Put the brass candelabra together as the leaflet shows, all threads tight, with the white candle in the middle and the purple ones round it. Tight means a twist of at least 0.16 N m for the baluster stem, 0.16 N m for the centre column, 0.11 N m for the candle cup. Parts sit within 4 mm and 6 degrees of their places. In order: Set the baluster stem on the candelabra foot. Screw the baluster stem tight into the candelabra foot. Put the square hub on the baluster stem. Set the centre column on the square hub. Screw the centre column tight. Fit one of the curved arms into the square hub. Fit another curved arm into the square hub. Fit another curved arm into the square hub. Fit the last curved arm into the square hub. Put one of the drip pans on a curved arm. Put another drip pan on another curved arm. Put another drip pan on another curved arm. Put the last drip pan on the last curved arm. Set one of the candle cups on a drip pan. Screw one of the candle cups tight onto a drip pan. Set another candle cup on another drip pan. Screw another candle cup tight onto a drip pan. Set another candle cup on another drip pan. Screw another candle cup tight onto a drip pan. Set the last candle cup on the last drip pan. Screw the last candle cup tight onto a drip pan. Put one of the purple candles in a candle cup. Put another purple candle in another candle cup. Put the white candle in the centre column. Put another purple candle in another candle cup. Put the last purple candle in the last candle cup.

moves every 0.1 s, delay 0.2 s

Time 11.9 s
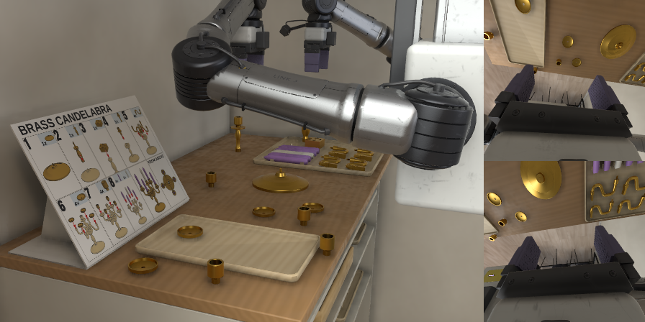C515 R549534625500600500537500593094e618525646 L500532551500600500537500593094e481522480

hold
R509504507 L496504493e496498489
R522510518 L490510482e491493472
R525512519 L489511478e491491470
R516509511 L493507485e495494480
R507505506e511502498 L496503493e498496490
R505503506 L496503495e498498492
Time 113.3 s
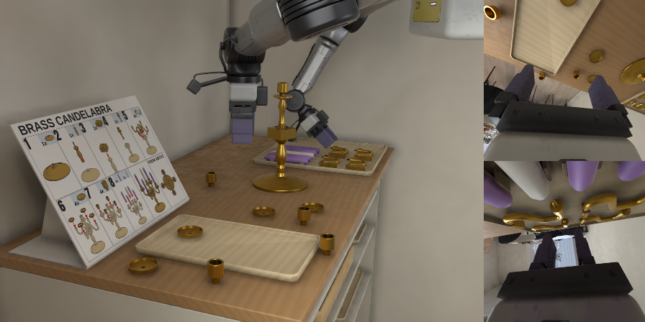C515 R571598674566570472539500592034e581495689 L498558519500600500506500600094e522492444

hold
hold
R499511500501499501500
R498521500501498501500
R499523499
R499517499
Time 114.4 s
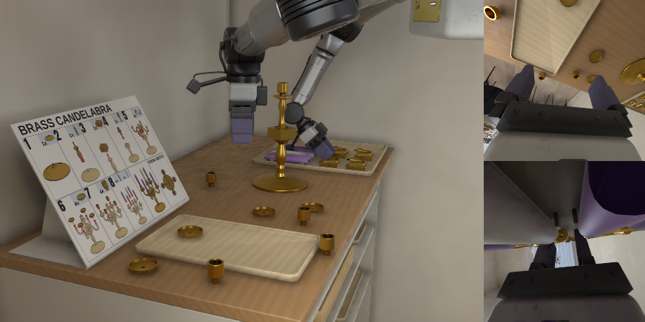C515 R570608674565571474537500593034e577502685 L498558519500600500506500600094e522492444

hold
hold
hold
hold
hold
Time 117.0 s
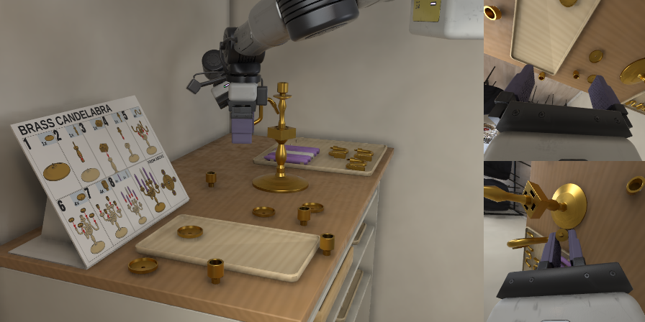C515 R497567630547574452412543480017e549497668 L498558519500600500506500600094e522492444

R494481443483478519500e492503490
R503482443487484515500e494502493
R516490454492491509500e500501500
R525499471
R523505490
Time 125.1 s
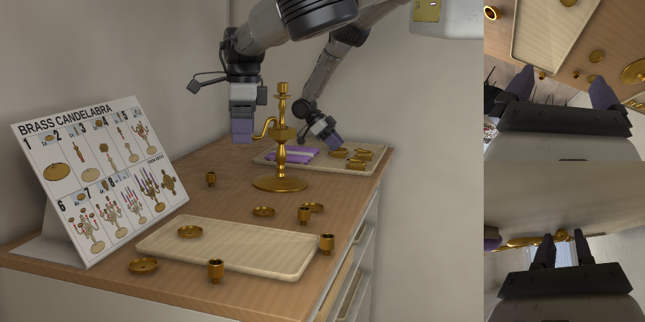C515 R583608705566571474537500593034e583507685 L498558519500600500506500600094e522492444

hold
hold
hold
hold
hold
hold
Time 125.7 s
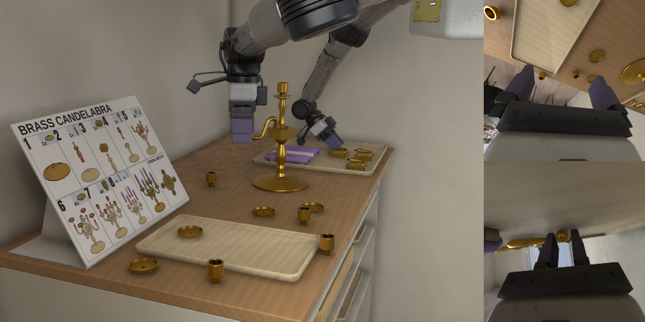C515 R583608705566571474537500593020e583507685 L498558519500600500506500600094e522492444

hold
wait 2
R500483500
R498468497499500502500
R488463483495498509500
R477470466490495516500e522460517
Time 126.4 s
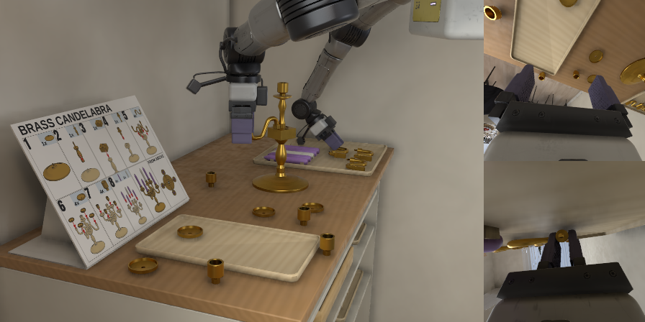C515 R583606704566571474537500593017e584504686 L498558519500600500506500600094e522492444

R467481455486493523500e519469511
R461489454485491527500
R458492457487490529500
R455490459489489530500
R453487461490488532500
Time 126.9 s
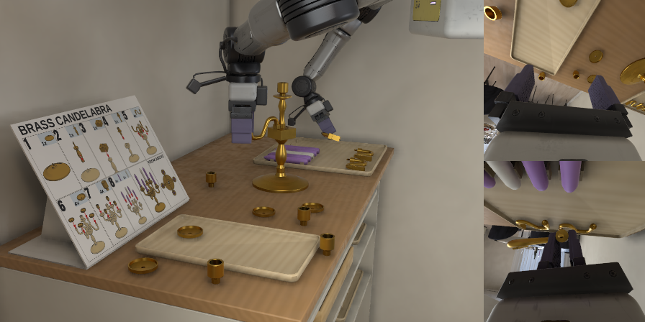C515 R570593688545583467524525594017e594487694 L498558519500600500506500600094e522492444

R451484463492488532500
R451481465495488532500
R450477467497488532500
R450474469499488532500
R450472471501488532500
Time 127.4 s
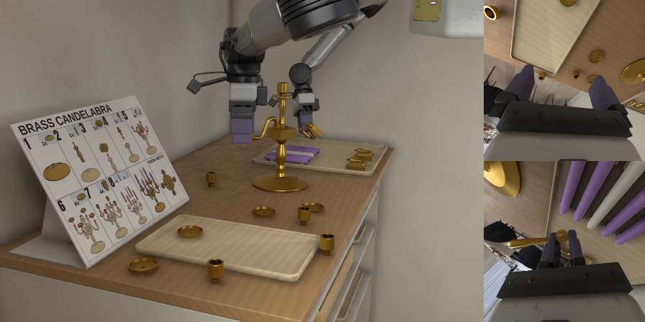C515 R546586669504591459484541590017e598483695 L498558519500600500506500600094e522492444

R451469472503488533500
R452466473505489532500
R453464473506491529500
R456463470506492525500e485498498
R468471466504495516500
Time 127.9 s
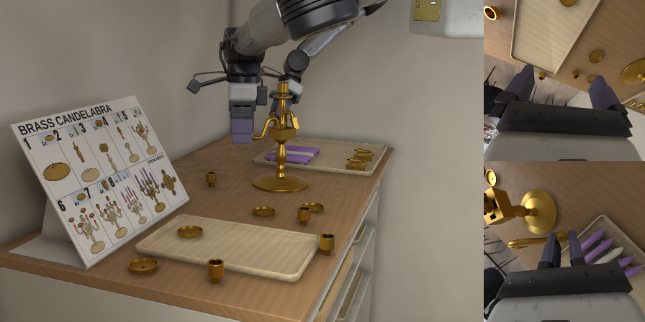C515 R521571654462583459448518583017e598481696 L498558519500600500506500600094e522492444

R481481466
R496495474500500502500
R503503484
R505505493
hold
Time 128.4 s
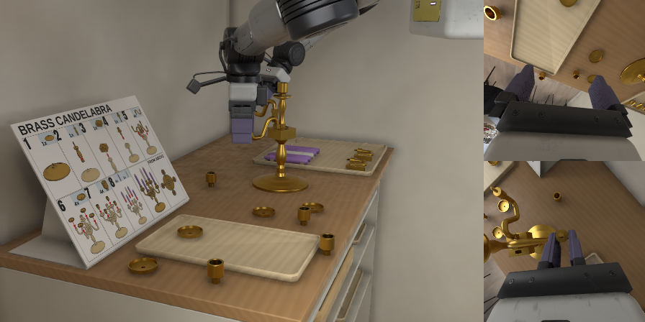C515 R507559638446574460440498580017e591482694 L498558519500600500506500600094e522492444

hold
hold
hold
R501501500499500500500
R502503500
R502505500
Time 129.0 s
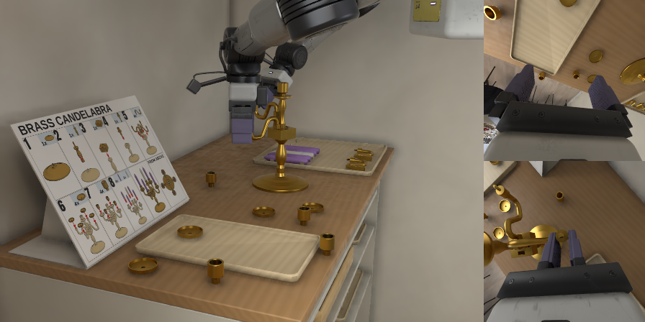C515 R509560636446574460440498580017e591483694 L498558519500600500506500600094e522492444

R501505500
R500505500
R500504500
R500503500
hold
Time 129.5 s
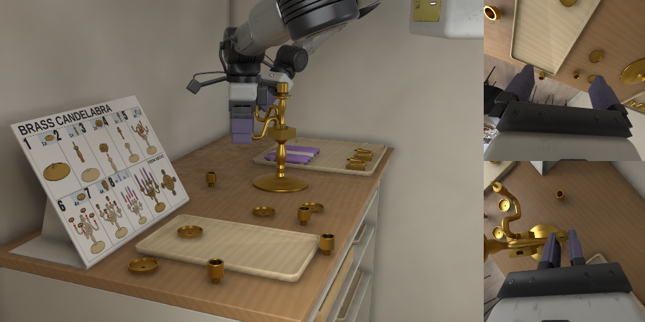C515 R509562636446573460440499580017e591484694 L498558519500600500506500600094e522492444

hold
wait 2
R500503500
R500507500
R500510500
R500510500
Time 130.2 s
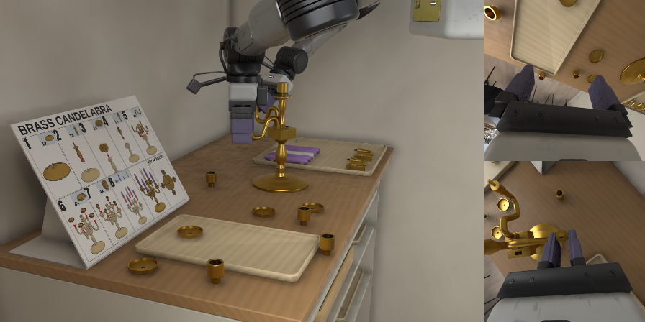C515 R509564636446574460440499580017e590485694 L498558519500600500506500600094e522492444

R501508500
R501506500
hold
hold
R500501500
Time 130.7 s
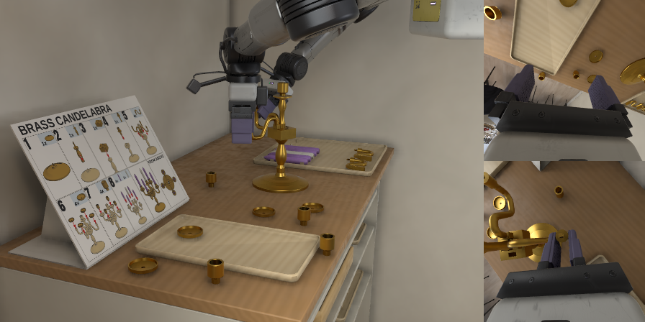C515 R509568636445574460440499580017e589487693 L498558519500600500506500600094e522492444

hold
hold
R500501500501500500515
R500501500501500500511
hold
hold
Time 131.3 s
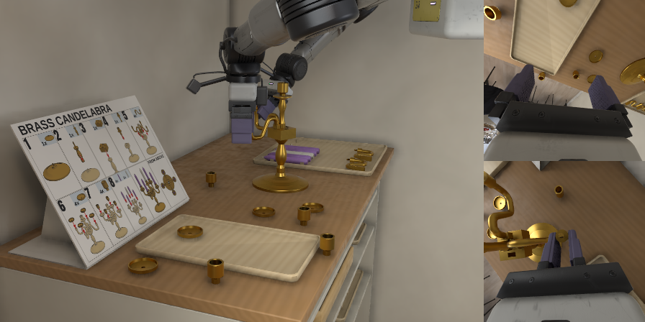C515 R509568636446574460440500580017e589487693 L498558519500600500506500600094e522492444

R500500500
hold
hold
hold
R509488507500500500506
R520478515500500498500
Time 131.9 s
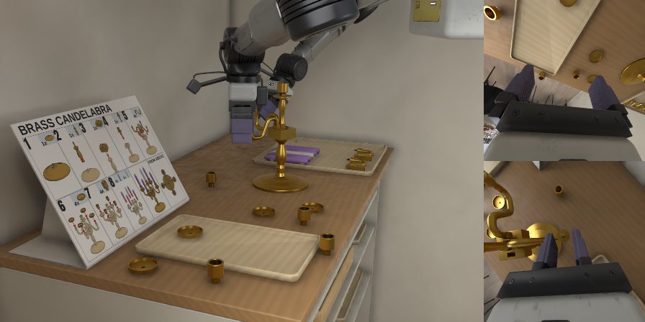C515 R509569636446574460440499580028e589487693 L498558519500600500506500600094e522492444

R532485523498502492500
R538499525495504485500
R542511527494506479500
R548521530493509472500
R553528533494512466500
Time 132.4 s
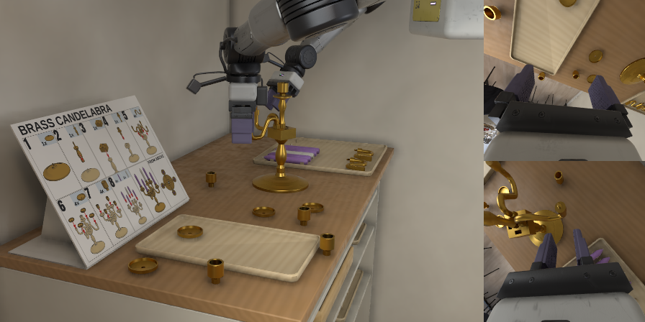C515 R521563644453578459443508581034e600479696 L498558519500600500506500600094e522492444

R555530533496513463500
R555530534498514463500
R556528535501514463500
R557525536504514463500
R558522537508514463500
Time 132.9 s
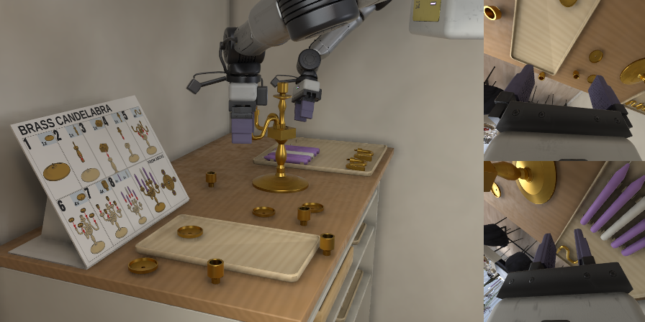C515 R548577661494590457475540588034e606477697 L498558519500600500506500600094e522492444

R559518538511514463500
R560514539514513464500e491507499
R559510540515511466500e488507499
R557507540516509470500e491508499
R553510537514507476500e494511498
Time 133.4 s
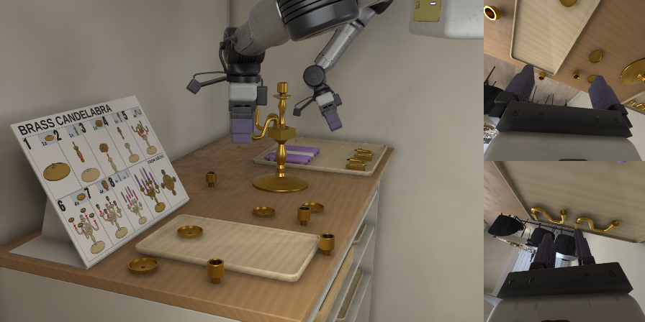C515 R578587680542584465523528593034e604480696 L498558519500600500506500600094e522492444

R543520529509504486500e492516496
R527527518504501494500
R512525508
R503517503
R500508501
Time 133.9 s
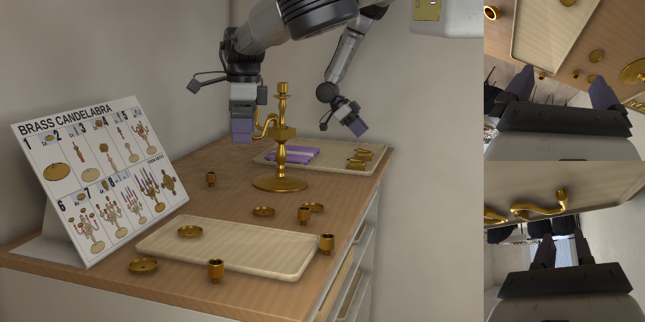C515 R602595696566570473538500592034e600487695 L498558519500600500506500600094e522491444

hold
hold
hold
hold
R500511500
R499521500500499501500
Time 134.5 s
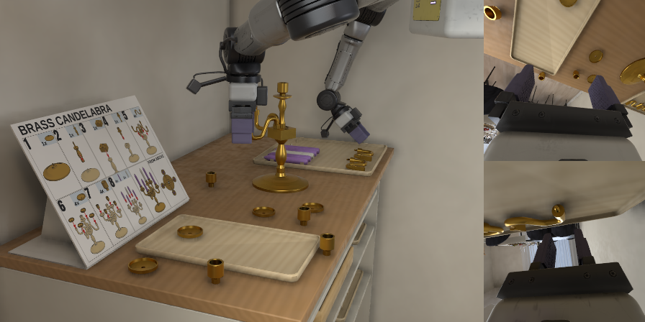C515 R603599697566570473538500593034e597490694 L498558519500600500506500600094e522492444

R499523499
R500516500
R501509501
hold
hold
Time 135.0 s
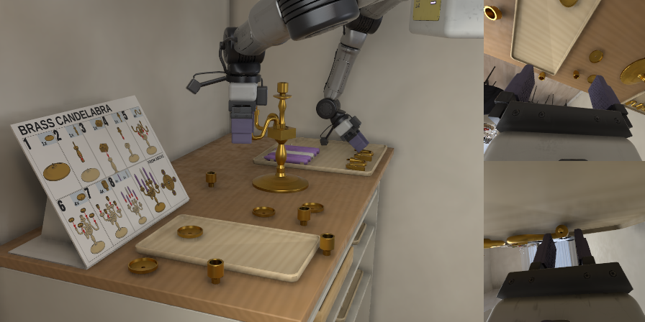C515 R602607697566571474537500593034e593497691 L498558519500600500506500600094e522492444

R500500500500500500466
hold
hold
hold
hold
hold
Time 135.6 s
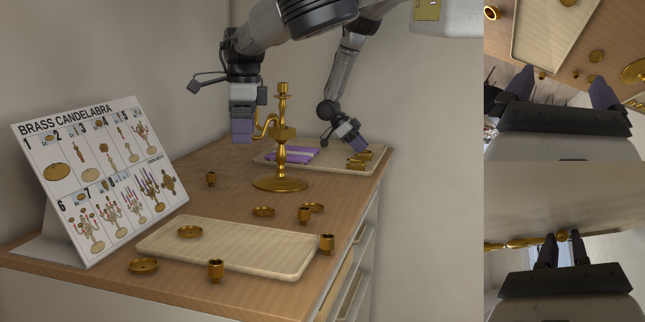C515 R602608697565571474537500593021e593498691 L498558519500600500506500600094e522492444

hold
hold
R500482500
R499464499499499500500
R495447496495493502500
R491441490490486504500
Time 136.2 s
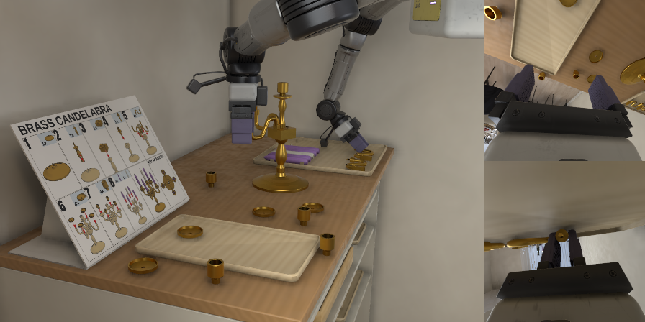C515 R602606697566571474537500593017e594496692 L498558519500600500506500600094e522492444

R487442483485477507500
R486446479481470508500
R484450475478466508500
R483454473477464507500e524485499
R482458471477464506500e518491498
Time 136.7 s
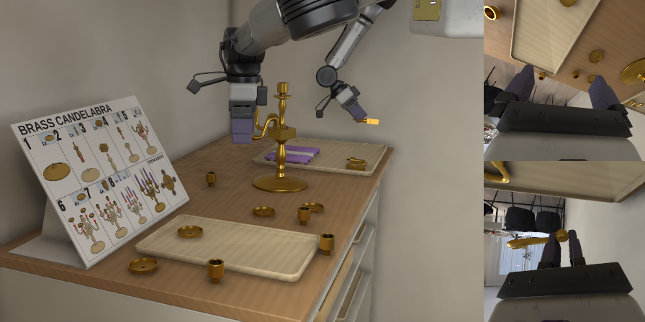C515 R598577691566573481506520598017e612475697 L498558519500600500506500600094e522492444

R481460468477464505500e511496499
R481462466477464504500
R480465464477463503500
R480467462477463502500
R480469460477463501500
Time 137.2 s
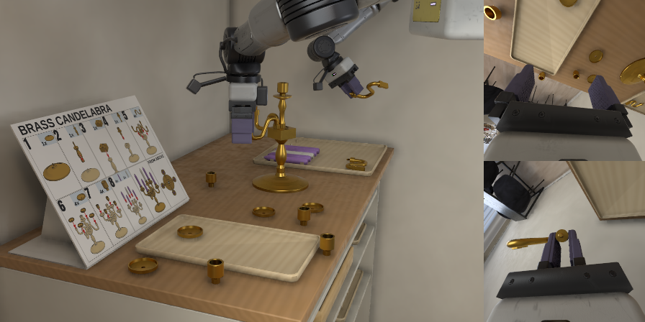C515 R588555675565576494446552566017e620470697 L498558519500600500506500600094e522492444

R480472458477463500500
R481474457478463498500
R480477455478463497500
R480481454479464496500
R481484453479464495500e441510491
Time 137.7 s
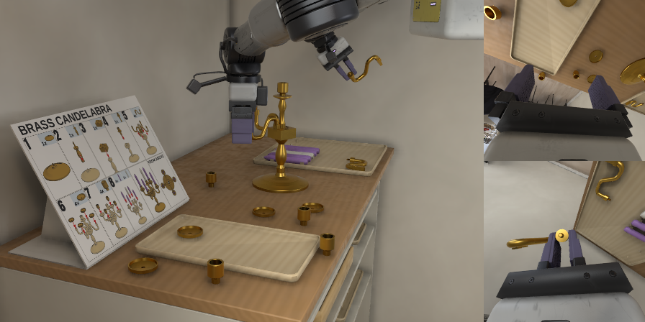C515 R578540654564577507423564494017e609473697 L498558519500600500506500600094e522492444

R482487452479464495500e436510484
R481490452479463494500e433511478
R482494451480463492500e432515472
R482498450480464491500e431511464
R482503450480464490500e432505458
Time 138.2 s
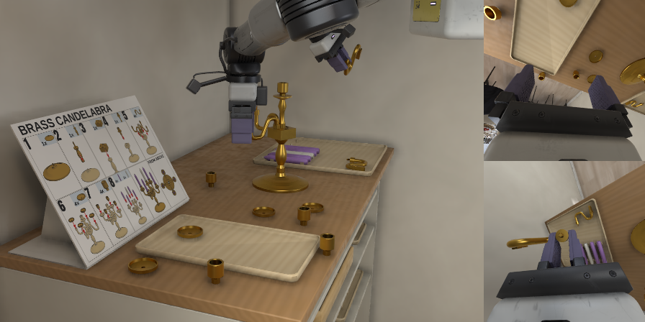C515 R568532630561577520456554428017e578479691 L498558519500600500506500600094e522492444

R482507452481464489500e435498453
R483511453481464488500e442502448
R481518452481465487500e448504444
R480526453483467487500e457513444
R476535460487475490500e470522449
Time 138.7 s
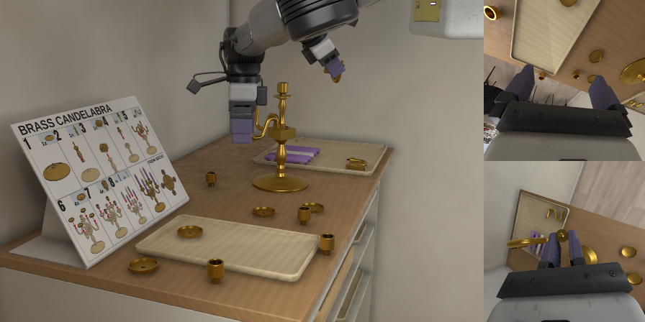C515 R559534604557575533523525406017e543482668 L498558519500600500506500600094e522492444

R473544470491483493500
R472544490495492497500
R474539506
R480527515500500501500
R487515514
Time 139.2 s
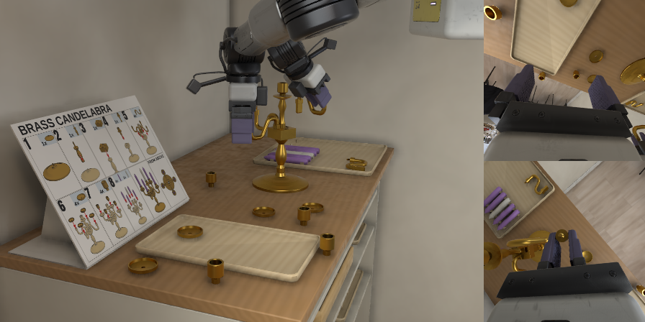C515 R547552586555573540561498421017e529493645 L498558519500600500506500600094e522492444

R494506508
R498502503
hold
hold
hold
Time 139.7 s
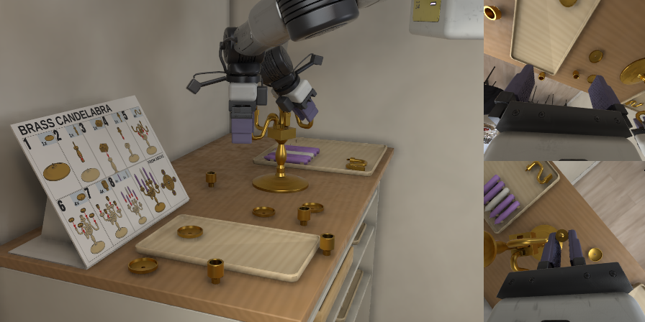C515 R541560591554574540561498421017e531495647 L498558519500600500506500600094e522492444

R499502500501500500500
R499505500
R499506500
R500505500
R500505500
R500505500
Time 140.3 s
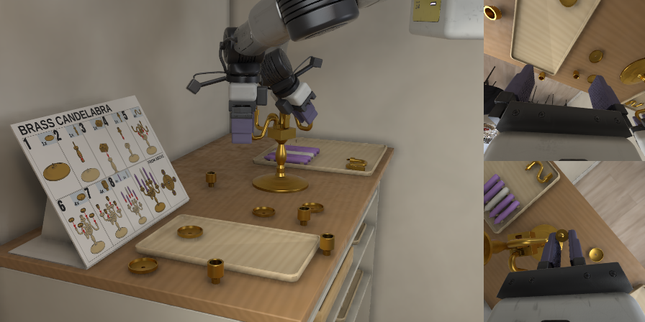C515 R541562591554573541561499421017e531496646 L498558519500600500506500600094e522492444

hold
hold
hold
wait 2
R500503500
R500507500
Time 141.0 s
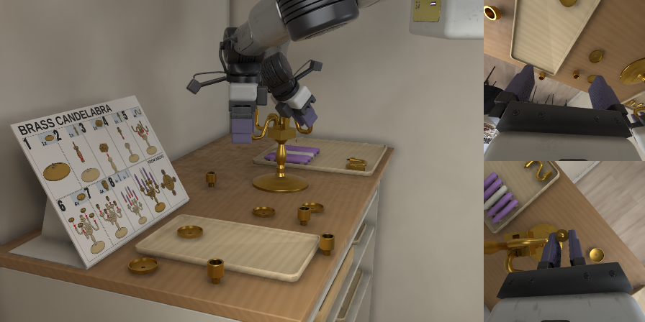C515 R541564591554573541561499421017e531497646 L498558519500600500506500600094e522492444

R500510500
R500509501
R500508501
R499506500
hold
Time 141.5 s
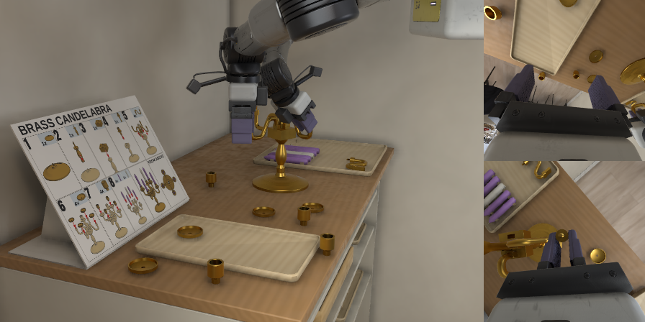C515 R541567591554573541561499421017e532499645 L498558519500600500506500600094e522492444

hold
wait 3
R500501501499500500515
R500501501499500500511
hold
hold
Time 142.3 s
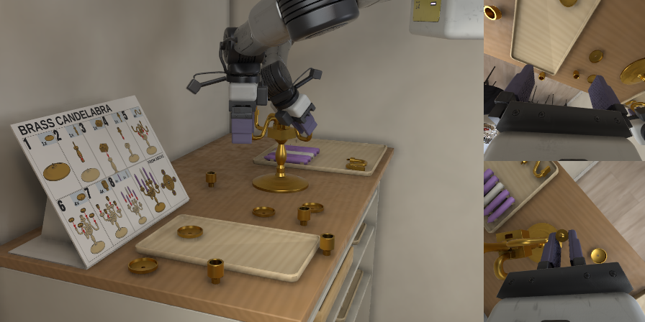C515 R541568591554573541560499420017e532500644 L498558519500600500506500600094e522492444

hold
hold
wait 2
R491486493499500501506e493488495 L503499482
R483472486497500504500e490481494 L505498462
R478463478490500514500 L506497444
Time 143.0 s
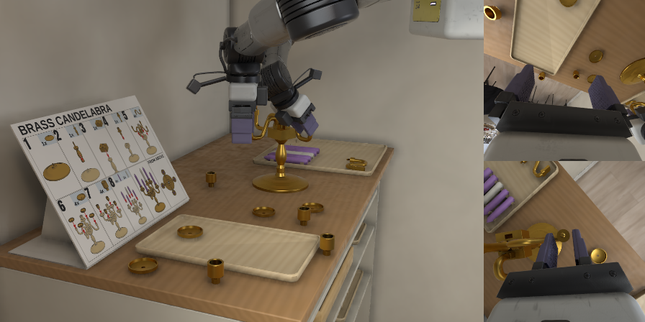C515 R541569591554574540561499420028e532500645 L498558519500600500506500600094e522492444

R482462476483500524500 L508497438
R486460474478500529500 L510498436
R489460471478500529500 L510498435e541486455
R490462472481500525500 L509498434e543486459
R491467475485500520500 L509499434e544485463
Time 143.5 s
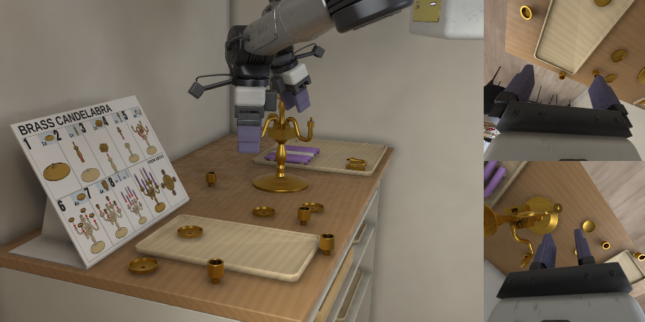C515 R532551580529593522561500421034e530488649 L502557492500600500506500600094e537488422

R492475482491500512500 L509500434
R495483488 L508500435
R497491494 L508500434
R499497498 L508501435
R500500500500500500500 L509501441
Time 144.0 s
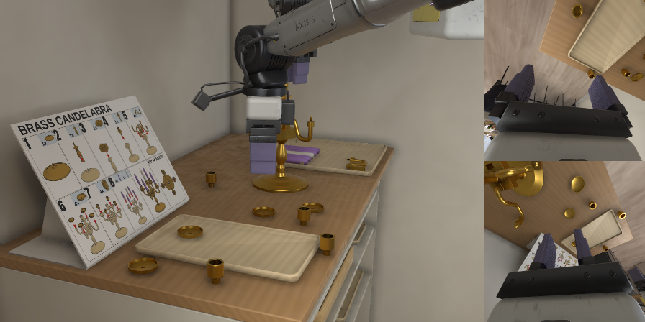C515 R528535569500600500561500421034e530481650 L507557458500600500506500600094e560481404

L508501448
L505501462
L502501476
L501501489
hold
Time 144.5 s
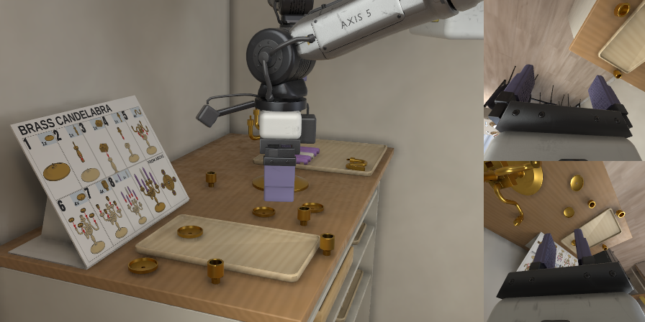C515 R527535569500600500561500421034e529480650 L511557429500600500506500600094e577477396

hold
hold
hold
B500500497
B500500489
B500500478
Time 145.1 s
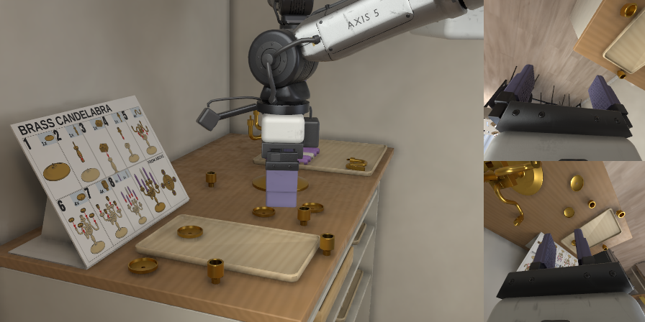C515 R527535569500600500561500421034e529481650 L511557426500600500506500600094e578476396

B500500466
B500500454
B500500444
B500499436
L500500500 B500499429
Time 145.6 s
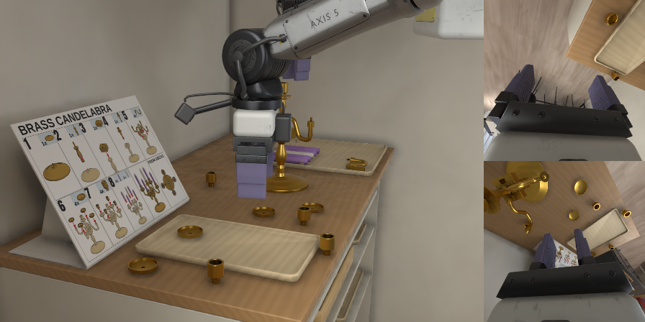C515 R530535577500600500553500415034e540481658 L500557437500600500515500599094e565476400

B500499424
B500500420
B500500419
B500499420
B500499422
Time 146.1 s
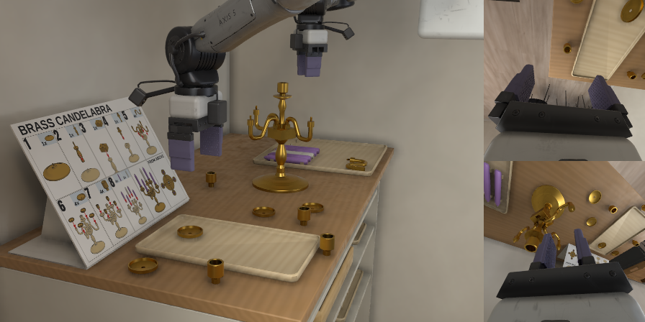C515 R541535598500600500530500405034e572481674 L477557471500600500540500592094e529476419

B500499426
B500500431
B500500439
B500500448
B500499459
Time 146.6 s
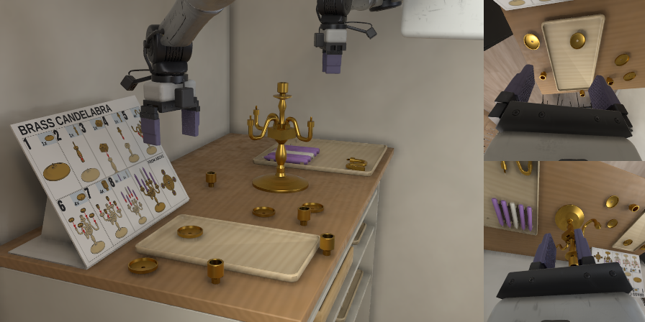C515 R559535617500600500503500400034e609481682 L462557512500600500564500577094e498476448

B500499470
B500500482
hold
hold
hold
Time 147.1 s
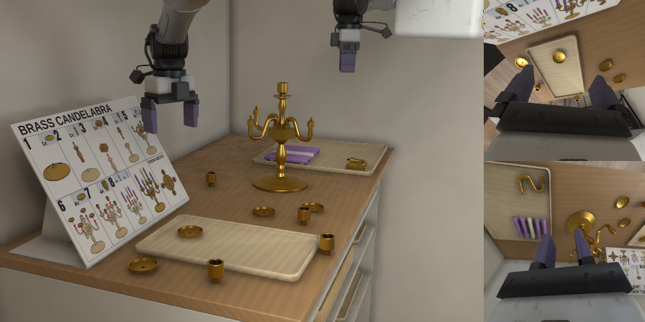C515 R570535625500600500489500401034e628481681 L459557534500600500574500567094e486476465

hold
hold
hold
R503498505499508498500
R505498511499517496500
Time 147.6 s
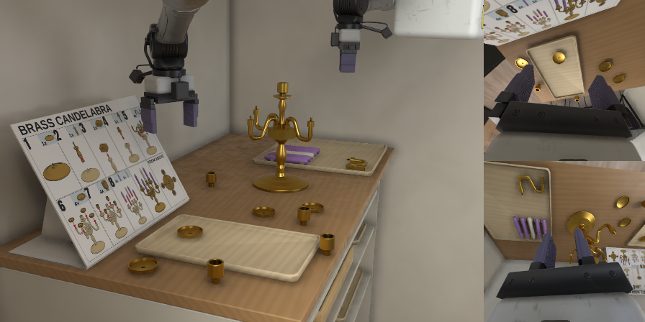C515 R570535625500600500489500401034e628481681 L459557534500600500574500567094e486476465

R507509516499531493500
R508523516499542490500
R509531515501549488500
R509532515503549487500
R509531516505549486500
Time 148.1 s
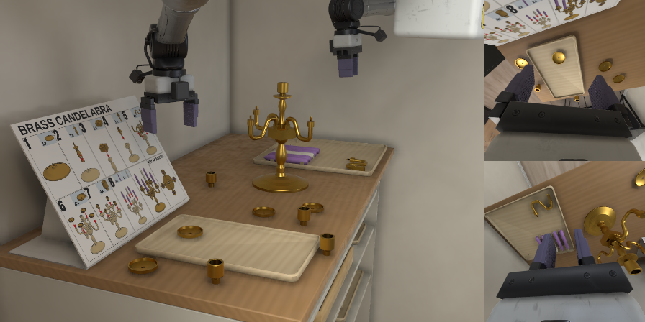C515 R573540631511599496443503418034e632483682 L459557534500600500574500567094e486476465

R509531516506549485500e503515497
R508530516509548485500e501513497
R508530517511547484500e500515496
R509530517512546484500e500515496
R510529518514546483500e500513496
